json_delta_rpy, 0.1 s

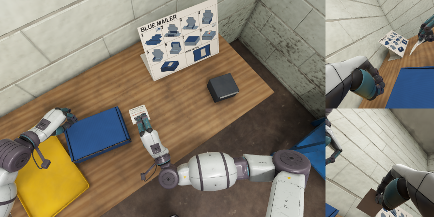R 652 -172 185, 93 -4 -36, 36 -1 93, 0, tips 22 51 152, 29 66 154, 6 65 155. L 769 99 185, 21 -22 -95, -65 70 -31, 0, tips 21 -54 152, 31 -65 154, 6 -61 153. Base. Camera 406 -161 978, 30 -13 -94, -41 -91 0

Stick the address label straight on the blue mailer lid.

{"right": {"position": {"x": 1.6, "y": 14.7, "z": 0.4}}}
